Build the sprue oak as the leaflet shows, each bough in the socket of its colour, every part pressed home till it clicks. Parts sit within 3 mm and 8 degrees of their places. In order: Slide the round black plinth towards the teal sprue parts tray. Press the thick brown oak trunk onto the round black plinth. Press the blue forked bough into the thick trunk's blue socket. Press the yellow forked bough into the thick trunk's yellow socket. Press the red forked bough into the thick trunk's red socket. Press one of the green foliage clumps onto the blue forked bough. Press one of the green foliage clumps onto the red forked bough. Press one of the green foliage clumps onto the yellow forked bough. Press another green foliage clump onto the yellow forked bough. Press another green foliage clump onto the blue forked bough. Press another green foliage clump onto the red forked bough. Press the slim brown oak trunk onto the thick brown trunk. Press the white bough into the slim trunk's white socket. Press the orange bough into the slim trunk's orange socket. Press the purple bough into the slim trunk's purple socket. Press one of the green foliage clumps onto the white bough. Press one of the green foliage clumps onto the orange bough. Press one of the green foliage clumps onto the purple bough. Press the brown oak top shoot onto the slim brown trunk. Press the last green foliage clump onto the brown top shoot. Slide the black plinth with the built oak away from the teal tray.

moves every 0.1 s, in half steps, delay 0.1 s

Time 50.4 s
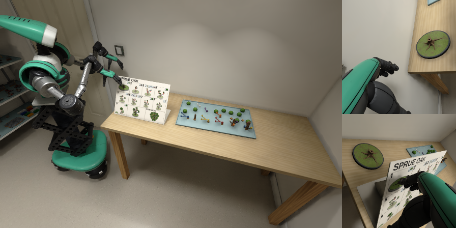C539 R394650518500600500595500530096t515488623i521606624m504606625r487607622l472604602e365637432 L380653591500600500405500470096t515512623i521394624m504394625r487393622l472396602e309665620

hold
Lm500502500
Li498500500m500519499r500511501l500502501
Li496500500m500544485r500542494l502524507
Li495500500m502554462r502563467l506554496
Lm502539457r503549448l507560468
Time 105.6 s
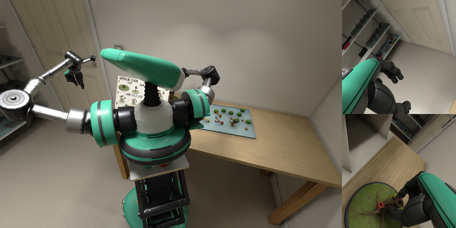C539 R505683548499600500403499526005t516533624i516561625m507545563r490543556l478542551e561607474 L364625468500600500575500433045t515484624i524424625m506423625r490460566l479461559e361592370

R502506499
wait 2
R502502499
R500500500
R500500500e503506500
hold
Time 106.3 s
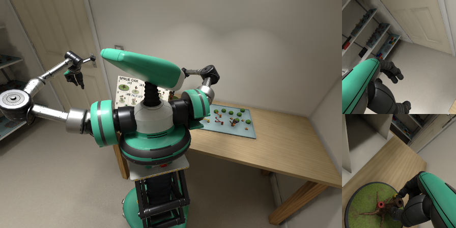C539 R505683548499600500403499526005t516533624i515561625m507545563r490543556l478542551e561606474 L364626468500600500575500433045t515484624i524424625m506423625r490460566l479461559e361592370

hold
hold
R500498500
R500496500
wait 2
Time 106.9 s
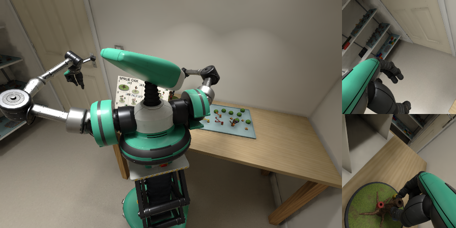C539 R505683548499600500403499525005t516533624i515561625m507545563r490543556l478542551e561606474 L364625468500600500575500433045t515484624i524424625m506423625r490460566l479461559e361592370

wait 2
Rt499508498i501492498
R500498500t500503499i501497499
Rt500499500i500501500
R500496500t500499500i500501500
R500482500t500498500i500502500
R505466496499496498500t500498500i500502500e511494494
R526462482500478500500t500495500i500504500m500500502r500499501l500499501
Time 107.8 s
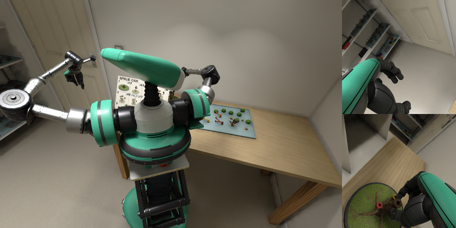C539 R505681549499600500403499525009t516531624i516564625m507545563r490543556l478542551e561606474 L364625468500600500575500433045t515484624i524424625m506423625r490460566l479461559e361592370

R551468465500458500500m500501504r500500503
R571484454500442500500m500498507r500498506l501498505
R582500448499434498500m499498508r500499503l501499504
R582510446499430498500i500501500m499498504r500497504e517510492
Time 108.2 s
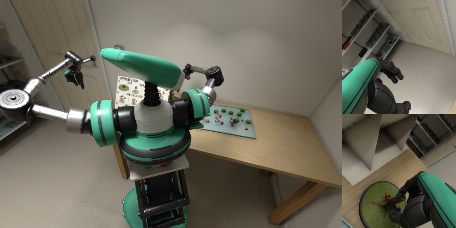C539 R515676541500600501400500495014t515526624i516567625m507544569r490542561l478540554e567606471 L364625468500600500575500433045t515484624i524424625m506423625r490460566l479461559e361592370

R577512442497430500500m500499503r500498504l501499503e509502495
R567510437497430500500i499500500m500500502e511498494
R559510430497430500500l500499502
R548510422499428498500m500501502r500501501l500500502
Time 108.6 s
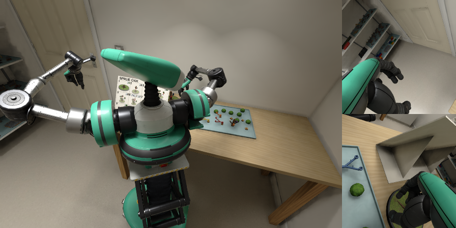C539 R530678529500600501414500448014t515526624i515568625m506543573r490539565l479539558e571607469 L364626468500600500575500433045t515484624i524424625m506423625r490460566l479461559e361592370

R538514416499428498500r500501501
R526512413499428498500e525484480
R515512409497430500500e522482480 Le502494499
R507512405497430500500e518476481
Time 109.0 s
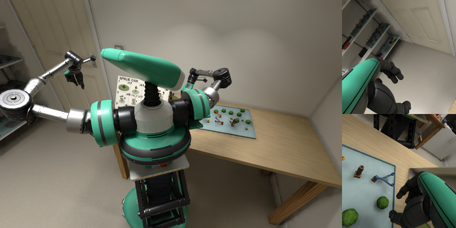C539 R538680510500600501455501411015t515526624i515568625m506544574r490540566l479539559e578604464 L364625468499600500575500433045t515484624i524424625m506423625r490460566l479461559e361591370

R504522402499430498500e516480482
R503530413499436498500e512484486
R504544428497444500500
R502544458497460500500
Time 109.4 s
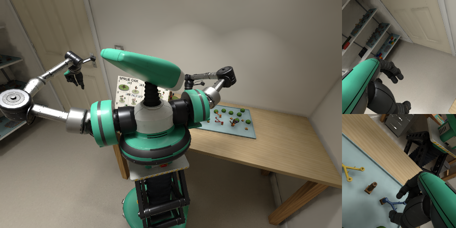C539 R538686495500600501494501400015t515526624i515568625m506544574r490540566l479539559e581601461 L364626468500600500575500433045t515484624i524424625m506423625r490460566l479461559e361591370

R501540479497474500500
R499524493
R500510497500496500500
hold
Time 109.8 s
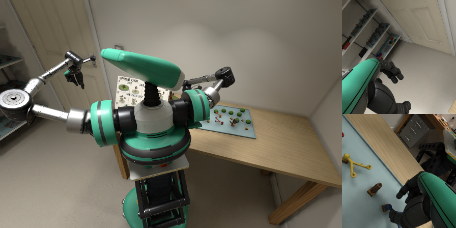C539 R539692490500600500510500400015t515526624i515568625m506544574r490540566l479539559e580603462 L364625468500600500575500433045t515484624i524424625m506423625r490460566l479461559e361592370

hold
R500514500500502500500
R500528500500504500500
R500532500499504498500
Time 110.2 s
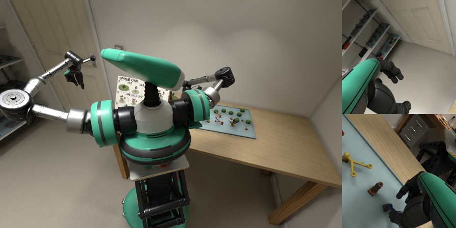C539 R539695490500600500509500400015t515526624i515568625m506544574r490540566l479539559e579604463 L364625468500600500575500433045t515484624i524424625m506423625r490460566l479461559e361592370

R502528499500504500500e487504510
R502522499e486494508
R500514500
R500506500
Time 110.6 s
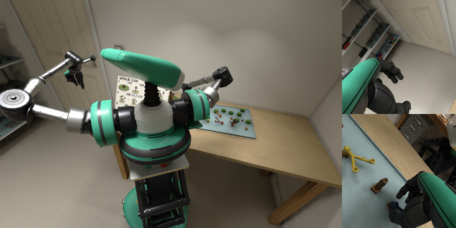C539 R539700490500600500507500400015t515526624i515568625m506544574r490540566l479539559e577604465 L364625468500600500575500433045t515484624i524424625m506423625r490460566l479461559e361591370

hold
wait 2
Rt499505500i500495500
hold
Rt500505500i501495500
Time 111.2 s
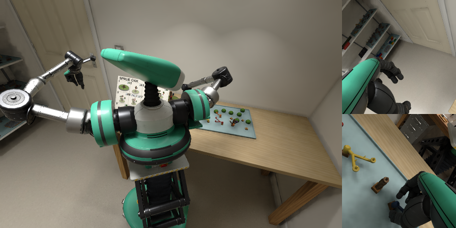C539 R539700490500600500507500400013t515527624i515567625m506544574r490540566l479539559e577604465 L364625468500600500575500433045t515484624i524424625m506423625r490460566l479461559e361592370

Rt500504500i500495500
Rt500504500i500495500
Rt500504500i500495500
Rt500504500i501494500
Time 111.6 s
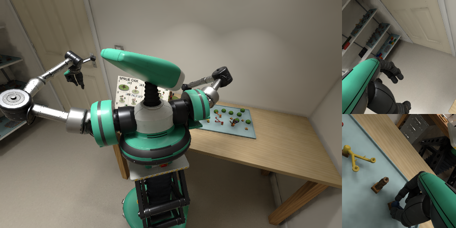C539 R539700490500600500507500400003t515534624i515560626m506544575r490540566l479539559e577604465 L364625468500600500575500433045t515484624i524424625m506423625r490460566l479461559e361591370

Rt500501499i500498499
Rt501505498i501494498m500500499r500500499l500500499
Rt501510497i502490496m500500497r500500497l500500498
Rt501512497i502489496l501500497
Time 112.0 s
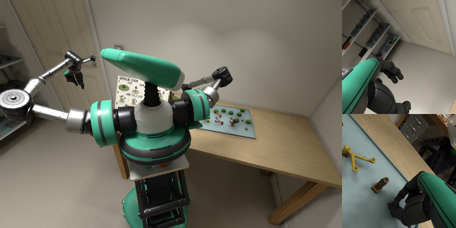C539 R539700490500600500507500400002t515534624i516559626m506544574r490540566l479539559e577604465 L364625468500600500575500433045t515484624i524424625m506423625r490460566l479461559e361592370

Rt501511497m500500497r500500497
Rm500500497r500500497l501501497
Ri502489496m500500497r500500497
Rm500500497r500500497l500500498
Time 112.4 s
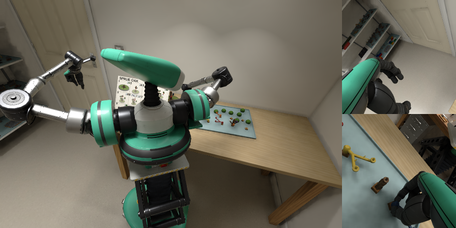C539 R539700490500600500507500400001t515535624i516558625m506544570r490540562l479539556e577604465 L364625468500600500575500433045t515484624i524424625m506423625r490460566l479461559e361591370

Rm500500497r500500497l500500498
hold
R500490500m500500497r500501498l500501498
R500472500
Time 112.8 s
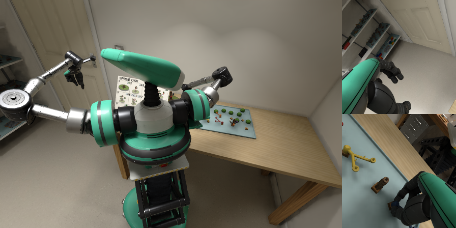C539 R539700490500600500507500400001t515535624i517558625m507544567r491540558l479540553e577604465 L364625468500600500575500433045t515484624i524424625m506423625r490460566l479461559e361592370

R496454511500514500500m500500497l500501499
R489440524500538500500m500501498r499501499l500501499
R481442540500558500500
R475452555498568501500
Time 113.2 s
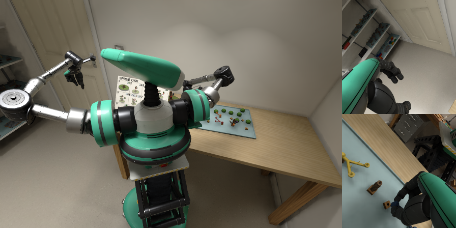C539 R537690494500600501490501400001t515535624i517558625m507545563r490541557l478541551e579601462 L364625468500600500575500433045t515484624i524424625m506423625r490460566l479461559e361591370

R471466566498570501500t502511496r500501499l500501500
R469476568500572500500
R469482568503572500500
R470484565503572500500e492498506
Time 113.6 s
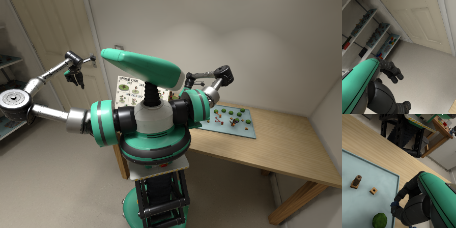C539 R532684505500600500449500414001t515535624i517558625m507545563r490542556l478542551e578601464 L364626468500600500575500433045t515484624i524424625m506423625r490460566l479461559e361592370

R471486564503572500500e492492503
R471488564503572500500e495496504
R470490565503572500500
R469490568503572500500
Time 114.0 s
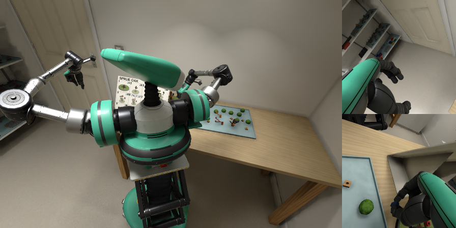C539 R525681520501600500410501456001t515535624i517558625m507545563r490542556l478542551e576601465 L364626468500600500575500433045t515484624i524424625m506423625r490460566l479461559e361592370

R469490568503572500500
R469490568503572500500e497500502
R469490568503572500500e494500505
R468490569503572500500e488496507
